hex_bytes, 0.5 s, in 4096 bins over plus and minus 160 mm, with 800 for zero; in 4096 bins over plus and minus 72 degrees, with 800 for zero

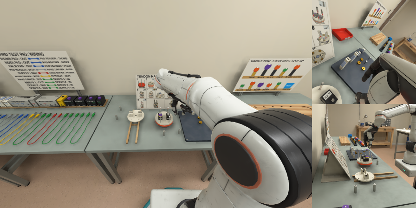R 162 481 521, -1 100 0, 97 1 26, 21, tips 21 37 176, 22 96 178, 9 62 106, -14 57 94, -30 55 85. Base. Camera 620, 0 62 78, 100 0 0

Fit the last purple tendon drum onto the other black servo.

55ACD097B7FA7FA81BDA1800800800800800800800800800800800800800800800800800800
